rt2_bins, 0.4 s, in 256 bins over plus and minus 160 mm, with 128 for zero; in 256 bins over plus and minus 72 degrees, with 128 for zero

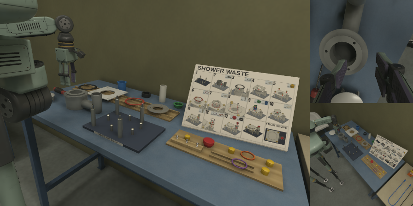R 509 191 1003, -1 0 -100, -94 -33 0, 48. Base. Camera -6 -575 1252, 81 46 -37, 52 -85 7

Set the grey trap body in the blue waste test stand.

0 147 116 118 128 128 199 153 128 128 128
